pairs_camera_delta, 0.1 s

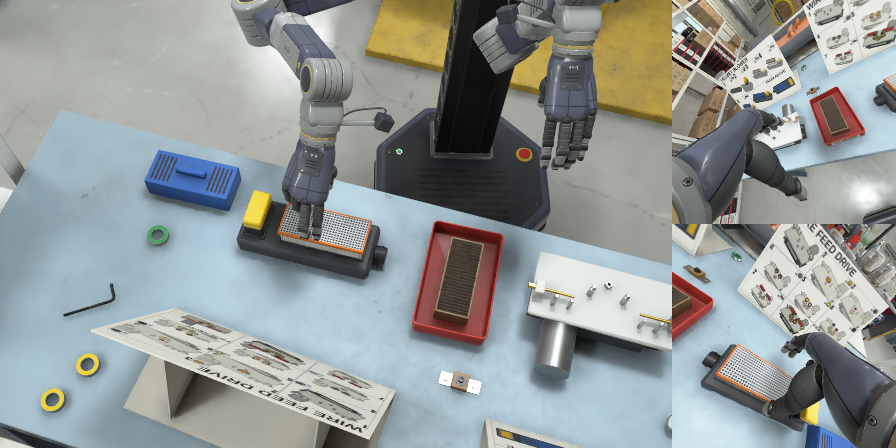R -27 -26 1343, 2 47 88, -28 85 -45, 85, tips 15 -3 125, 24 96 126, 6 97 125, -10 40 66, -22 39 60. L 333 -147 1242, 1 47 88, 4 -88 47, 96, tips 15 12 123, 21 -106 124, 4 -106 125, -13 -107 122, -28 -104 102. Camera 2165, -1 -48 -88

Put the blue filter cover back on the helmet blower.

R: position x=-36 y=-21 z=+2 rotation rx=+0.2 ry=+0.1 rz=+0.0 grip=+4 thumb thumb_x=+0 thumb_y=-2 thumb_z=+0 index index_x=+0 index_y=+2 index_z=+0 middle middle_x=+0 middle_y=+2 middle_z=+0 ring ring_x=+0 ring_y=+0 ring_z=+0 little little_x=+0 little_y=+0 little_z=+0 | L: position x=+0 y=+0 z=+0
